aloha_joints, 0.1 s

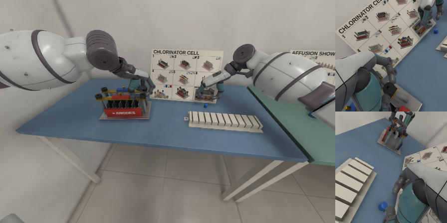R joints 118 24 -73 72 109 -79 -57, 833 15 56, 1 0 -100, -20 98 0, 19, tips 25 31 133, 25 86 135, 9 54 93. L joints 133 78 -88 129 70 -71 50, 643 318 113, -1 0 -100, -100 9 1, 6, tips 10 -39 134, 40 -73 134, 9 -56 87. Torso joints 278. Camera 256 31 416, 71 28 -65, 37 -93 0
[2.330, 1.361, -1.533, 2.257, 1.222, -1.244, 0.864, 0.05, 0.010, -0.039, 0.134, 0.040, -0.073, 0.134, 0.009, -0.056, 0.087, 2.053, 0.427, -1.276, 1.257, 1.896, -1.380, -0.989, 0.16, 0.025, 0.031, 0.133, 0.025, 0.086, 0.135, 0.009, 0.054, 0.093, 0.278]

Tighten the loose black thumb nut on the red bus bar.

[2.330, 1.360, -1.533, 2.254, 1.223, -1.243, 0.862, 0.09, 0.008, -0.036, 0.133, 0.043, -0.078, 0.134, 0.009, -0.056, 0.086, 2.053, 0.427, -1.276, 1.257, 1.896, -1.380, -0.989, 0.16, 0.025, 0.031, 0.133, 0.025, 0.086, 0.135, 0.009, 0.055, 0.092, 0.278]
